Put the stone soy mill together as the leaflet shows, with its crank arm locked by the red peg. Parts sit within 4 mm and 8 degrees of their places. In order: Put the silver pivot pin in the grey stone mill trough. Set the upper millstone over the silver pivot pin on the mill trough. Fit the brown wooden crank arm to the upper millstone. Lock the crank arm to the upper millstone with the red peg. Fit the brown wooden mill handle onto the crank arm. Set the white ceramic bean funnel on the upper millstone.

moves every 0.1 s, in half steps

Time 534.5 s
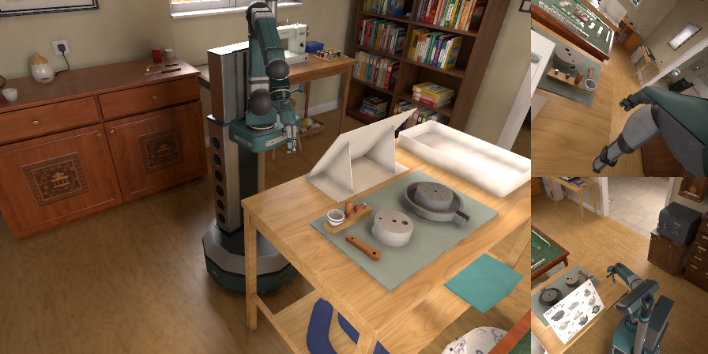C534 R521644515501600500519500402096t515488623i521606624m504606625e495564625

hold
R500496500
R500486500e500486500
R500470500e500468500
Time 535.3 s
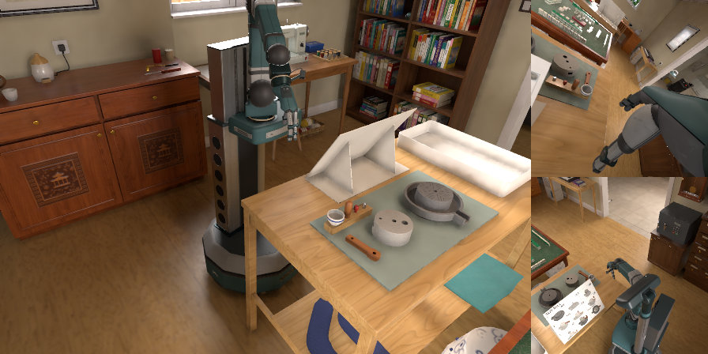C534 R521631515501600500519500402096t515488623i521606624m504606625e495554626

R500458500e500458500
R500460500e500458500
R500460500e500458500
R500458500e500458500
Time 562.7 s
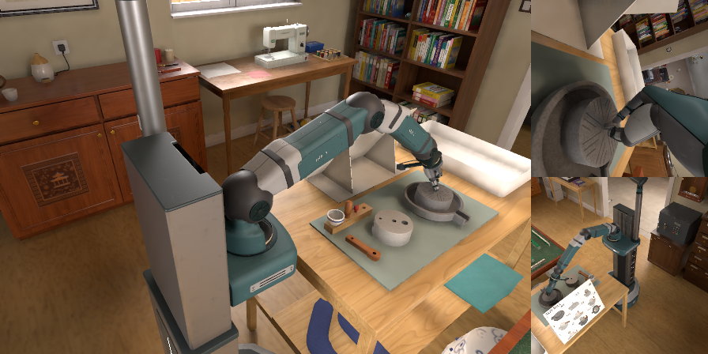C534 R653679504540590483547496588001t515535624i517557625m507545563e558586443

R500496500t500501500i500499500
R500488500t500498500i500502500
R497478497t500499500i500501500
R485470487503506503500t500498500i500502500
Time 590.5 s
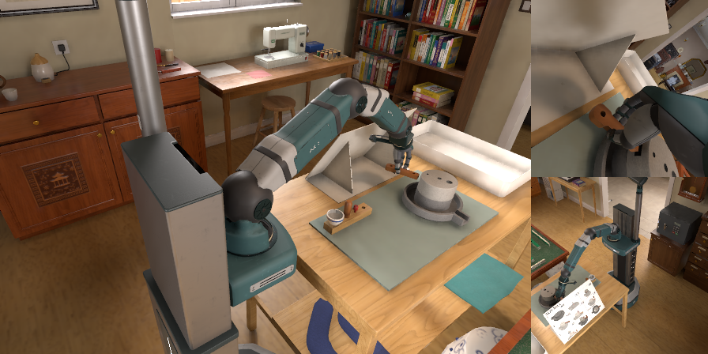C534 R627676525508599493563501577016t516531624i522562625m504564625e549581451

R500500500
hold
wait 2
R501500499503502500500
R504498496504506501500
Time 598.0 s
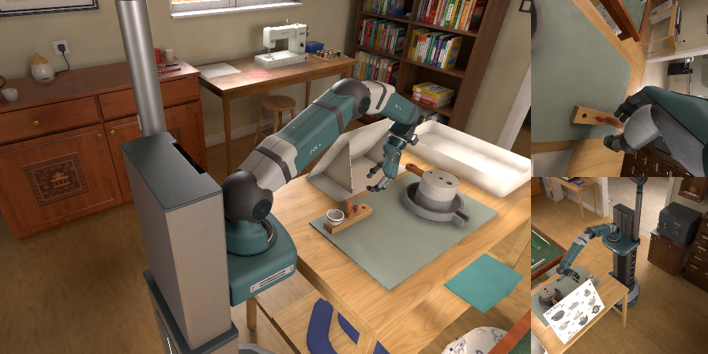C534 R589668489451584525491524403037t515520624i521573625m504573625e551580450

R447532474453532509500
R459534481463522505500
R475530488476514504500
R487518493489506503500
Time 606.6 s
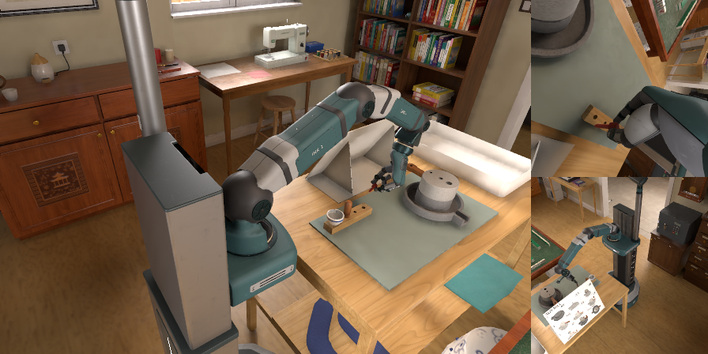C534 R596671491440574529522550417004t515532624i516558625m507545562e553582448

R542482517535456491500
R542482517534454489500
R541482516530452488500
R541482516528450486500
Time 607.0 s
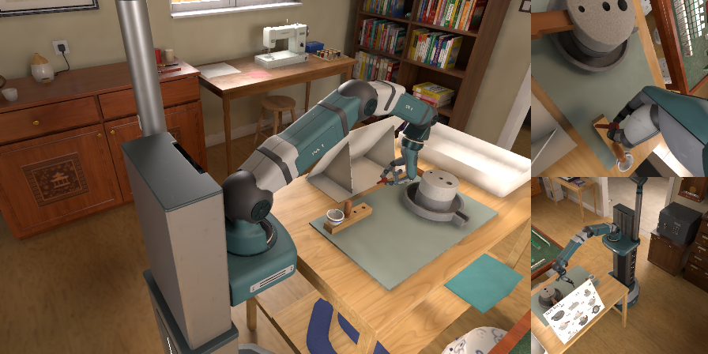C534 R605667495436573524552564443004t515532624i516558625m507545562e554580445

R542484517526450483500
R542484517524450482500
R539484517521450482500
R538484519519450479500
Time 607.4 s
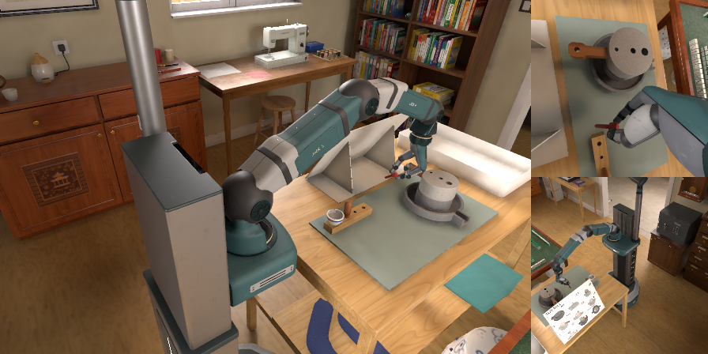C534 R613664498439578513575563478004t515532624i516558625m507545562e554579444

R538484519517448478500t503513496
R537484517516448476500
R537484517512450475500
R537484517510450473500
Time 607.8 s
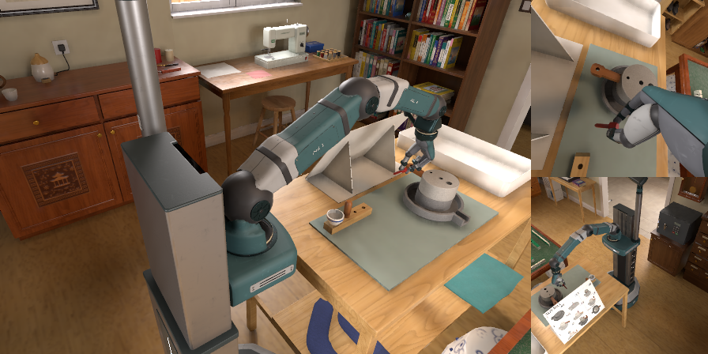C534 R622661501450587500586549514004t516532624i516558625m507545562e554578444

R535484519509450472500
R534484517506450472500
R534486517505450470500
R534488517502450467500
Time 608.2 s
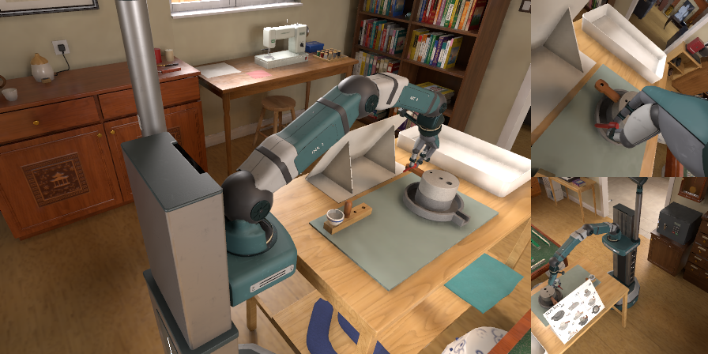C534 R630658505472595489583530548004t516532624i516558625m507545562e553576443

R531488517500452466500
R531488517499454465500
R532490516496454465500
R532492516495454463500
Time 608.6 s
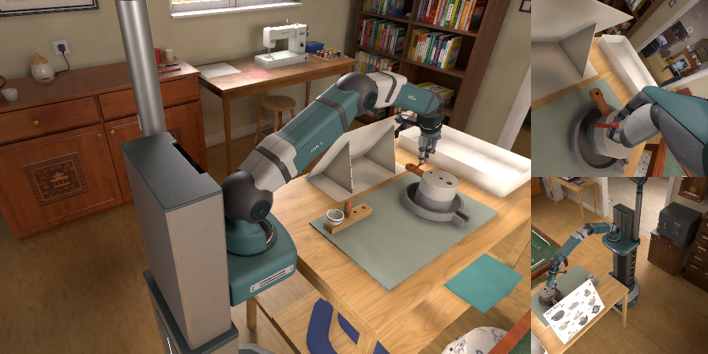C534 R638656508502598482567512574004t517532624i516558625m507545562e552575443

R531494515493456462500
R531496515492458460500
R530498513491462462500t501512496
R527504513491466465500
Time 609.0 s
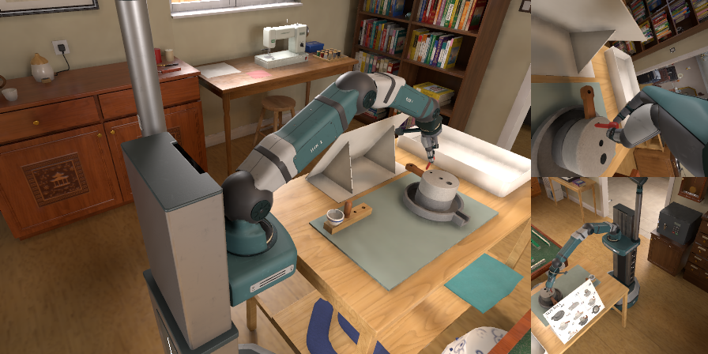C534 R645655510530593482546502589004t517533624i516558625m507545562e552574443

R521510510492474472500
R514514506495484480500
R508508503497492489500
hold
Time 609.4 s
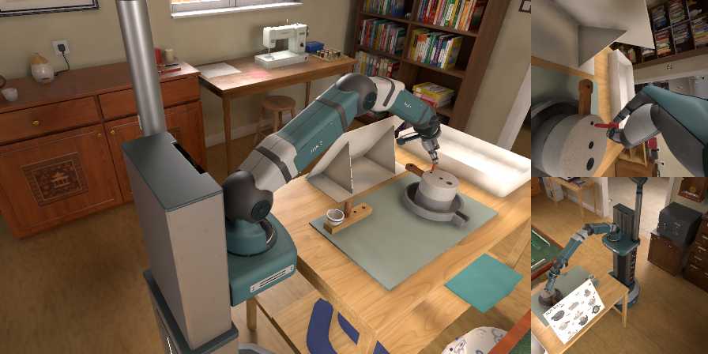C534 R649656512547587483534500594004t517533624i516558625m507545562e552575444

hold
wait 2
R499502501
R499504504503500500500
R497506506
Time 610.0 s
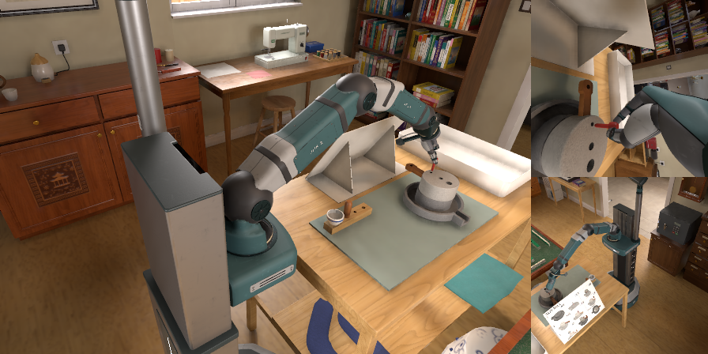C534 R649657513547587484534499594004t517533624i516558625m507545562e552575444

R500510503
R500512500500500500500
R500512500
R499512499t500512496
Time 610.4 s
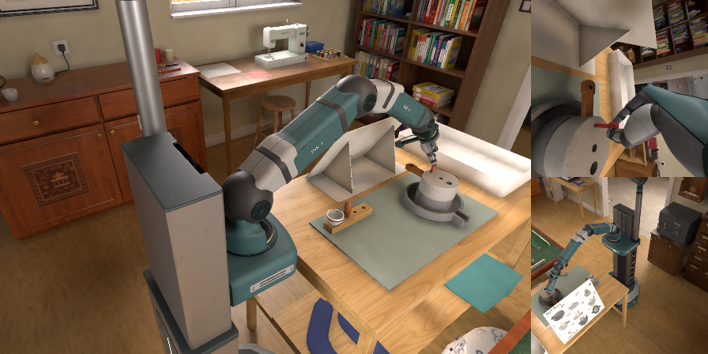C534 R649659513547587484534499594004t517533624i516558625m507545562e552577445

R500512500
R500512500
R500512500
R500512500
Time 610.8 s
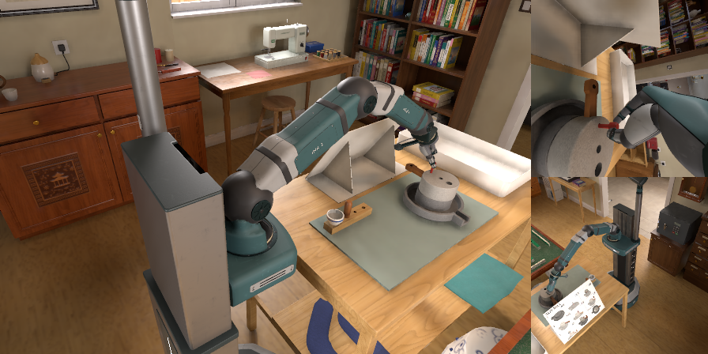C534 R649662513547587484534499594004t516533624i516558625m507545562e553578445

R500512500
R500510500
R499510499
R499512499
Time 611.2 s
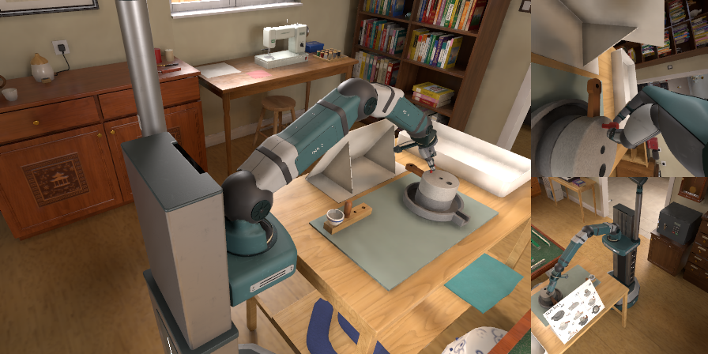C534 R649664513547587484534499594004t516533624i516558625m507545562e553579445

R500512500
R500512500
R500512500
R500512500
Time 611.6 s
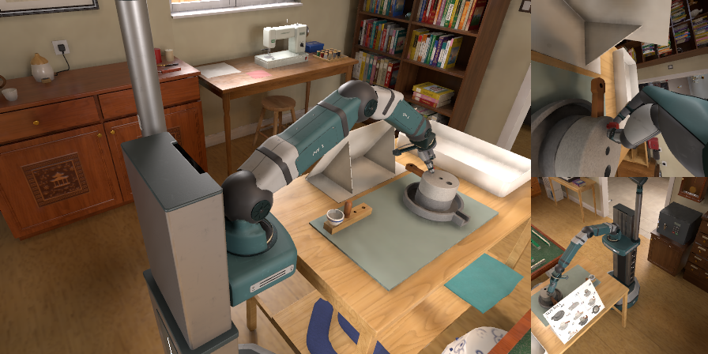C534 R649667513547587484534499594004t516533624i516558625m507545562e554580446

R500510500
hold
hold
hold
R500498500t500507498i501493498
